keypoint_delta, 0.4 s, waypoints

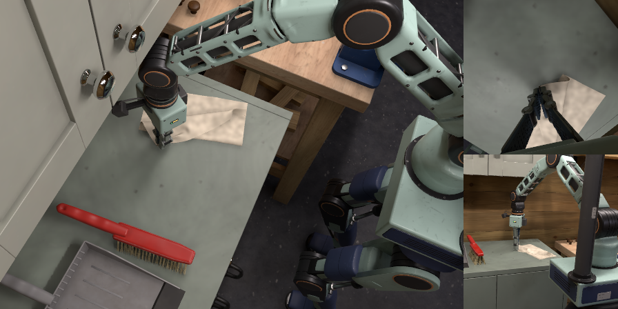R -53 960 505, 0 100 0, -57 0 82, 3. Camera 981, 9 89 44, 99 -10 0

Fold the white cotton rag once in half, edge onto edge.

R507493505489499491486499500
